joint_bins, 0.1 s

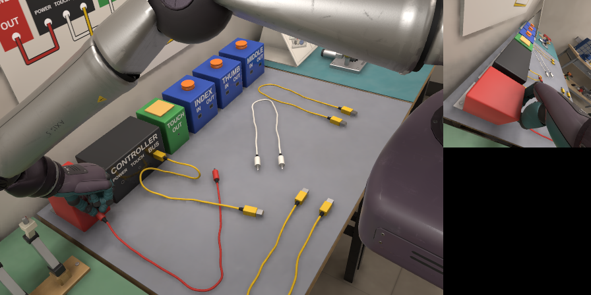R joints -25 84 31 45 120 -87 -33, 587 267 849, 3 2 -100, 1 -100 -2, 2, tips 12 43 123, 22 61 126, 7 60 125, -10 41 61, -22 40 55. Torso joints 788. Base. Camera 44 451 1394, 55 -54 -64, -75 -66 -8

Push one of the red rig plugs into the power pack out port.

128 127 128 130 127 129 129 0 128 128 128 128 128 128 128 128 128 128 128 128 128 128 128 128 128 128 128
